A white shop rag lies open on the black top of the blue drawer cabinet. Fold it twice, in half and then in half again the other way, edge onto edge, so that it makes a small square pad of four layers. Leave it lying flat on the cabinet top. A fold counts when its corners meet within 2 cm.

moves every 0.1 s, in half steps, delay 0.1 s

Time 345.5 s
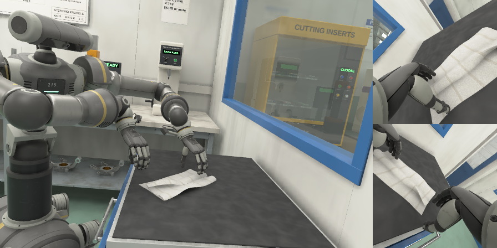C512 R471579453505600496576493435049t513509605i518570605m503570605r490570602l477572592e413532400 L517589480504600495427506568072t513503605i518419605m503418605r489418602l477418589e477530573

R490492476498492500500 L499514496
R494496487 L500510498
R499498494 L502508500
R500500498500500500500 L500508502
L500506500
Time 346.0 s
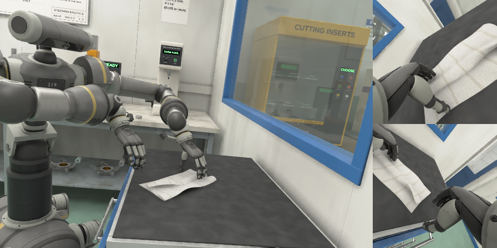C512 R468577448506600495580492440049t513509605i518570605m503570605r490570602l477572592e408529394 L517592479505600495426507567072t513503605i518419605m503418605r489418602l477418589e478532571

L500502500
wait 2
L498502502t500497500i500502500m500502500r500502500l500502501
L495504503t500493501i500504501r500506500l500505502
L495504505498500498500t500499500i500501500m500501500r501500500l500501500
L495504505t500497500i500503500m500504500r500502500l500502501
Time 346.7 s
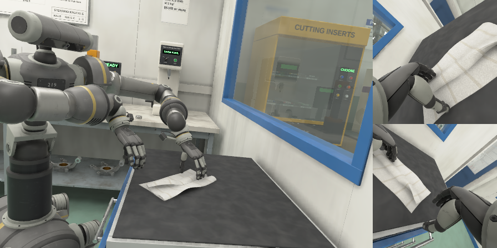C512 R468577448506600495580492440049t513509605i518570605m503570605r490570602l477572592e408529394 L516593479505600495426507567069t512502605i518420606m503420605r489420602l477419590e477532571

L495504505t500497500m500505500r500504500l500503501
L495504505498500500500t500497500i500504500r500504500l500505502
L495504505496500497500t500496500i500504500m500505500r500504500l500505502
L495504505i500504500m500505500r500504500l500505501
L495504505498500498500t501497500i500504500m500505500l500504500
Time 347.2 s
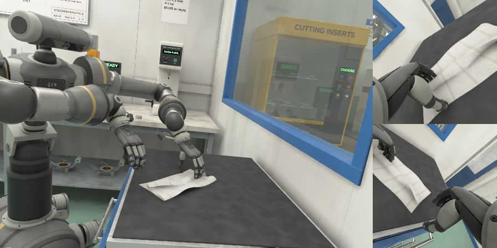C512 R468577448506600495580492440049t513509605i518570605m503570605r490570602l477572592e408529394 L515593480506600494426509567059t512496605i518425606m503425605r489425602l477425592e476531573

L497504504498500498500t501497500i500504500m500505500r500504500l500504500
L495504505498500498500t501496500i500504500m500505500r500505500l500503500
L495504505496500497500t500496500i500504500m500505500l500504500
L495504505497500495500t500496500i500505500m500505500r500505500l500504500
L495504505495500495500t500496500r500504500
